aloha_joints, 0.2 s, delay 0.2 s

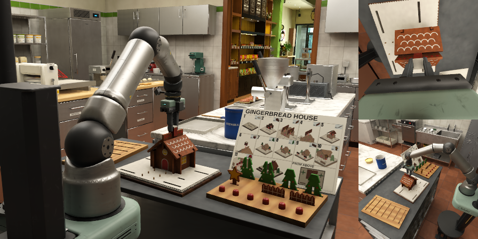R joints -6 44 11 71 -8 65 -66, 658 134 196, 0 0 -100, 99 -11 0, 25. Torso joints 581. Base. Camera -562 -598 525, 85 49 -20, 50 -87 1
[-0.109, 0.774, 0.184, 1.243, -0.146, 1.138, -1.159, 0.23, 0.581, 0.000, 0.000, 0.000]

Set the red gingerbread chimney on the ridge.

[-0.108, 0.772, 0.184, 1.245, -0.145, 1.139, -1.160, 0.36, 0.581, 0.000, 0.000, 0.000]
